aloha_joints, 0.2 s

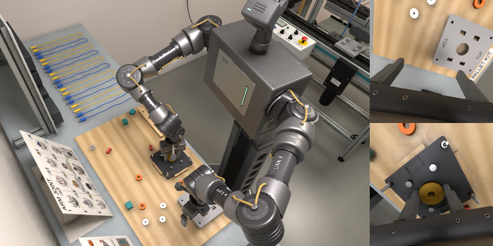R joints 75 3 -117 110 -68 -24 -61, 338 -56 56, 0 0 -100, 97 -23 0, 49. L joints 96 36 -124 123 -61 -12 96, 408 260 156, 0 0 -100, -97 -24 0, 110. Torso joints 905. Base. Camera 715 571 1250, -35 -51 -79, -87 49 7
[1.674, 0.634, -2.166, 2.152, -1.068, -0.212, 1.678, 1.00, 1.305, 0.055, -2.045, 1.916, -1.193, -0.412, -1.059, 0.45, 0.905, 0.000, 0.000, 0.000]

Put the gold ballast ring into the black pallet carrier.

[1.674, 0.634, -2.166, 2.153, -1.068, -0.212, 1.679, 1.00, 1.293, 0.057, -2.052, 1.905, -1.184, -0.421, -1.073, 0.36, 0.905, 0.000, 0.000, 0.000]
